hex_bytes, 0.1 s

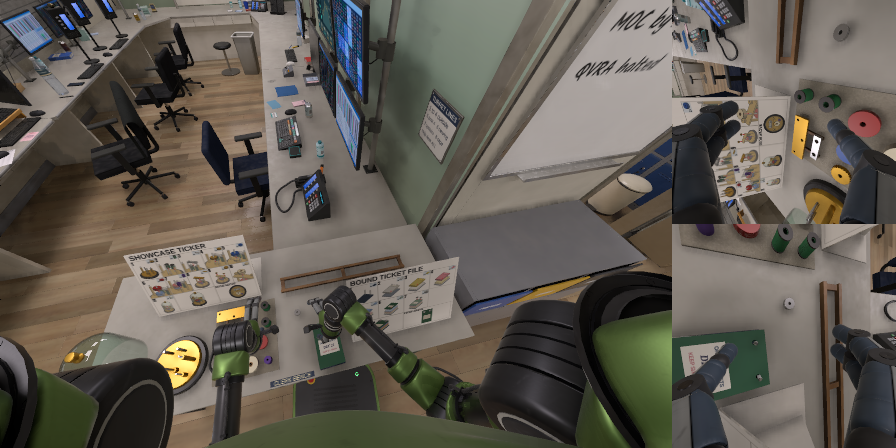R -71 854 197, -44 84 31, -22 -44 87, 104, tips 0 -61 145, 12 60 147, -12 60 147. L -268 813 198, -13 71 69, 13 70 -70, 98, tips 0 58 145, 12 -57 146, -12 -57 147. Base. Camera 989, 0 81 59, 100 0 0

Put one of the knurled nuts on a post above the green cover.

7DE8708027D98285D32BE8008008008008008008008008007FE7FE80480080080037D800800800800800800800800800800800800
